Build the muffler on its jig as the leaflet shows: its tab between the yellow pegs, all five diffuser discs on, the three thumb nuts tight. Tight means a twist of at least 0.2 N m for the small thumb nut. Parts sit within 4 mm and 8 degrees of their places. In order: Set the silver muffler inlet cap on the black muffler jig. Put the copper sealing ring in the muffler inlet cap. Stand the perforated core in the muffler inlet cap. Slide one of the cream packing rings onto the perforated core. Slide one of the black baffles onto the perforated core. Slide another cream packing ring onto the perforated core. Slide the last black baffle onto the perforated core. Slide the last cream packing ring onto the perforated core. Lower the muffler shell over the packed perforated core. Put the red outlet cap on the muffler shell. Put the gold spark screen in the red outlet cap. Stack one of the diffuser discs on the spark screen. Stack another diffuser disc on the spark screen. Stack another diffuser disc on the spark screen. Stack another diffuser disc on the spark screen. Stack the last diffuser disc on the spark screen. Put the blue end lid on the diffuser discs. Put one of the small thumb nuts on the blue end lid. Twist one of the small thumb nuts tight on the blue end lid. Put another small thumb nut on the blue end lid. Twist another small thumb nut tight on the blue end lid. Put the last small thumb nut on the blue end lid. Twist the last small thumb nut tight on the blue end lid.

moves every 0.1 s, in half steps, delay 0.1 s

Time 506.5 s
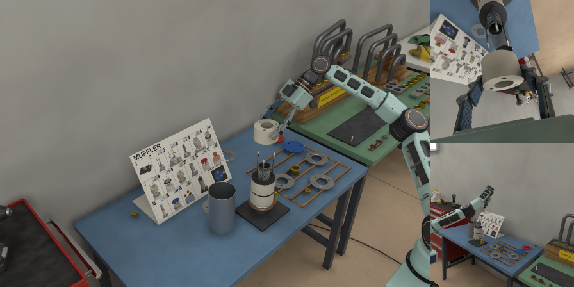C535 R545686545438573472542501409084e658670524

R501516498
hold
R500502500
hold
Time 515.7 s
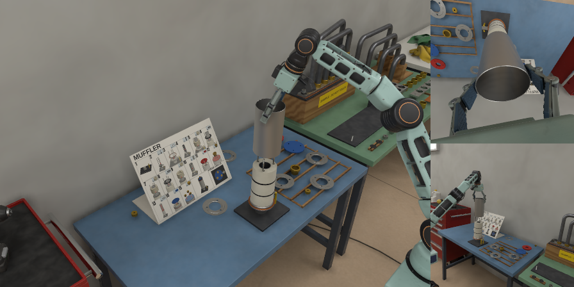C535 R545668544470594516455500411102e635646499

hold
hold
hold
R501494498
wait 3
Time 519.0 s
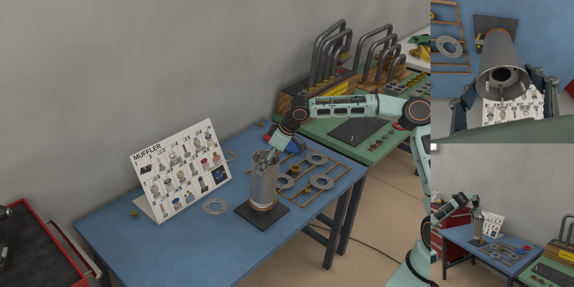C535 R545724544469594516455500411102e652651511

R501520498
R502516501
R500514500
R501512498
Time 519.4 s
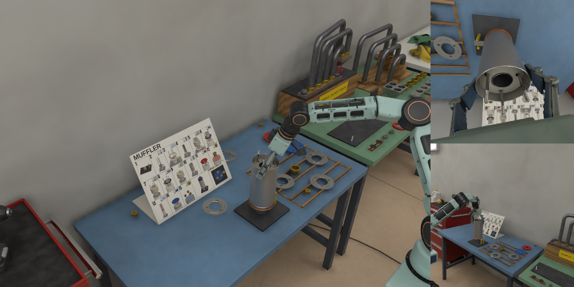C535 R545728544468593517454500411102e652652511

R502506497
hold
hold
hold
R500498500500500500518
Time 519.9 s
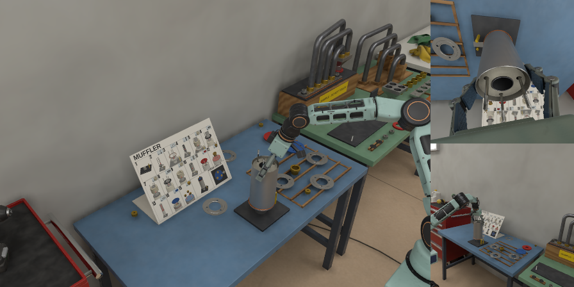C535 R545730544468593517455500411102e652652512

hold
R501498498
R506494499
R520474494e523490494
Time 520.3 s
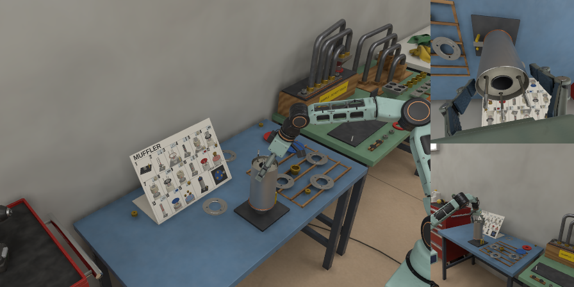C535 R545730543468593517455500411121e652652512

R539450487e541478484
R555432488499502502500e556466472
R563428498501504503500e564464467
R570440524502504501500e563478476
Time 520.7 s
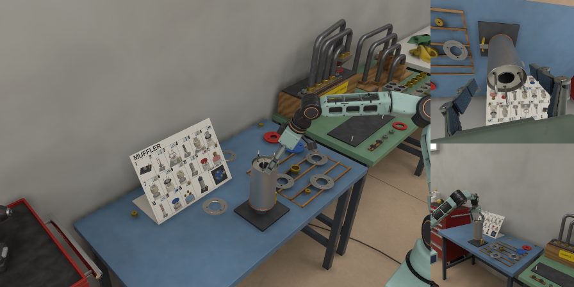C535 R555718542467593517454500411121e660647508

R566462552501504503500
R551496576501504503500
R537524590501504503500
R520544594502506504500
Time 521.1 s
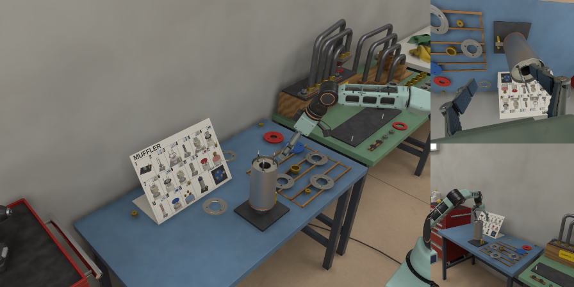C535 R567712554465592519451500413121e672646505

R511554593504506505500e500544540
R505560589504506505500e495550544
R500566585504506505500e487550542
R496568583505506503500e482550539
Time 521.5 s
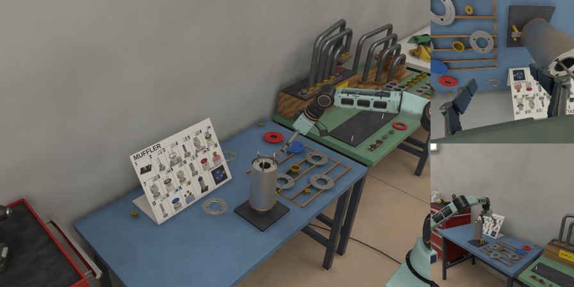C535 R570724574463590522447499415121e672655514

R492568578504506505500
R489572576504506505500
R486576577504506505500
R479576572504506505500
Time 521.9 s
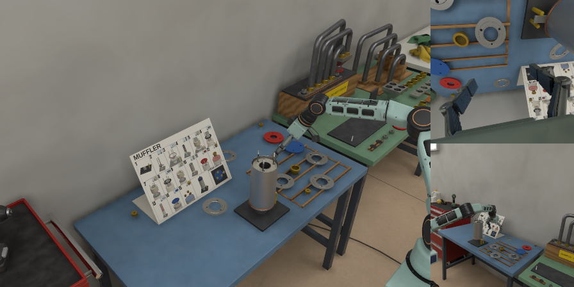C535 R568740591462589525444499417121e667667523

R479576570505506503500e463566528
R477576561505506503500e462566526
R477572550505504503500e465558518
R478554534505504503500e471544512
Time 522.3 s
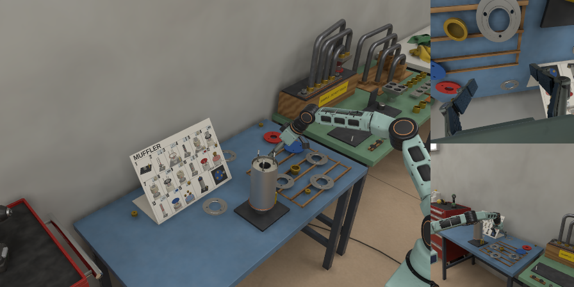C535 R564757605461588528441499419121e659682529

R483536520
R490514508
R498504503
hold
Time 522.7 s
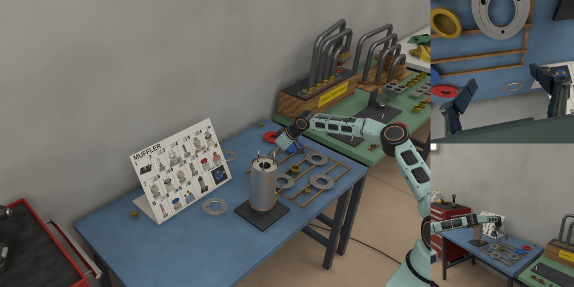C535 R561764609460587530440500420121e654689531

hold
R500500500
hold
B501500500
B502497500
B505493500
B508488500
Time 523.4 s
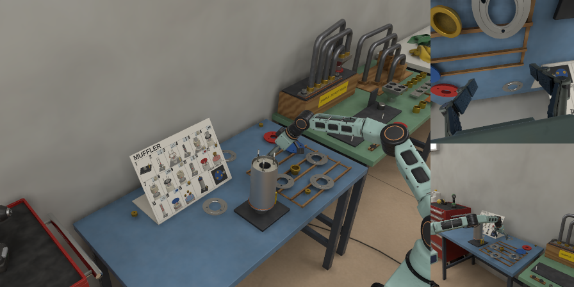C535 R561764610460587530440500420121e654689532

B511484500
B514479499
B516475499
B519472500
